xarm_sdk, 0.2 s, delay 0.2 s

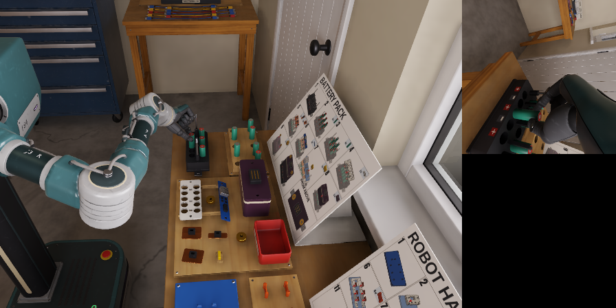R 501 131 78, 57 2 -82, -4 100 0, 4, tips 16 34 124, 17 60 125, 7 45 62, -10 43 56, -22 42 51. Camera 563 -749 758, 6 75 -65, 100 -6 2
arm.set_servo_cartesian([501.5, 130.5, 77.8, 179.7, 35.0, -178.1])
arm.set_gripper_position(36)
arm.move_thumb(16.3, 33.5, 123.9)
arm.move_index(17.0, 60.5, 125.1)
arm.move_middle(6.7, 44.8, 62.4)
arm.move_ring(-10.5, 43.1, 56.2)
arm.move_little(-21.7, 41.7, 51.1)

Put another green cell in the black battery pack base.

arm.set_servo_cartesian([500.7, 130.2, 67.7, 179.7, 35.1, -178.1])
arm.set_gripper_position(0)
arm.move_thumb(18.4, 48.7, 118.8)
arm.move_index(18.6, 46.2, 119.9)
arm.move_middle(6.6, 44.3, 63.2)
arm.move_ring(-10.7, 43.5, 56.0)
arm.move_little(-21.3, 41.7, 51.1)
